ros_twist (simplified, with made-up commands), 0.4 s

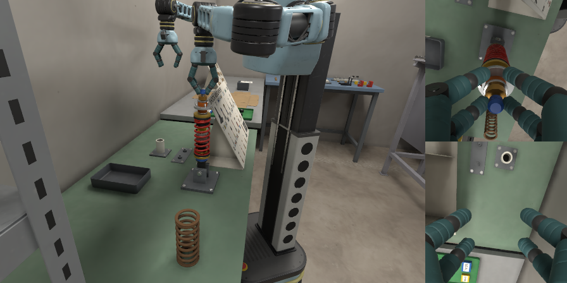R 397 -265 399, 0 0 -100, 94 -33 0, 50, tips 19 -33 131, 19 33 131, -19 33 131, -19 -33 131. L 332 64 350, 0 0 -100, -95 31 0, 12, tips 19 14 131, 19 -14 131, -19 -15 131, -19 14 131. Base. Camera 550 828 511, -29 -87 -40, -95 31 3

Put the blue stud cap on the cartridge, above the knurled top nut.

right_twist: {linear: {x: 0.000, y: 0.000, z: 0.000}, angular: {x: 0.00, y: 0.00, z: 0.00}}
right_gripper: {position: 0.050}
right_thumb: {thumb_x: 0.000, thumb_y: 0.000, thumb_z: 0.000}
right_index: {index_x: 0.000, index_y: 0.000, index_z: 0.000}
right_middle: {middle_x: 0.000, middle_y: 0.000, middle_z: 0.000}
right_ring: {ring_x: 0.000, ring_y: 0.000, ring_z: 0.000}
left_twist: {linear: {x: 0.000, y: 0.000, z: 0.000}, angular: {x: 0.00, y: 0.00, z: 0.00}}
left_gripper: {position: 0.013}
left_thumb: {thumb_x: 0.000, thumb_y: 0.002, thumb_z: 0.000}
left_index: {index_x: 0.000, index_y: -0.004, index_z: 0.001}
left_middle: {middle_x: 0.000, middle_y: -0.003, middle_z: 0.000}
left_ring: {ring_x: 0.000, ring_y: 0.001, ring_z: 0.002}
cmd_vel: {linear: {x: 0.000, y: 0.000}, angular: {z: 0.000}}
